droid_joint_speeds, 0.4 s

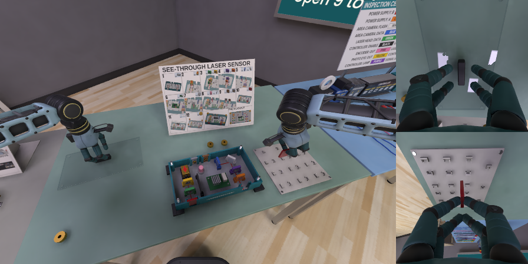R joints 112 57 -120 114 76 -91 40, 464 -327 114, 13 -42 -90, 96 27 1, 0, tips 19 -8 130, 19 9 131, -19 6 130, -19 -4 130. L joints 95 67 -107 93 91 -77 45, 484 381 51, 0 0 -100, -94 -34 0, 32, tips 18 24 131, 19 -24 131, -19 -24 131, -19 24 131. Torso joints 700. Base. Head 0 47. Camera 133 0 550, 68 0 -73, 0 -100 0

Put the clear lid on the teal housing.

[0.09, -0.33, 0.22, 0.38, 0.40, -0.21, 0.62, 1.00, 0.000, 0.000, 0.000, 0.000, 0.000, 0.000, 0.000, 0.000, 0.000, 0.000, 0.000, 0.000, 0.00, 0.00, 0.00, 0.00, 0.00, 0.00, 0.00, 0.72, 0.000, 0.000, 0.000, 0.000, 0.000, 0.000, 0.000, 0.000, 0.000, 0.000, 0.000, 0.000, -0.001, 0.000, 0.000, 0.000, 0.00, 0.00]
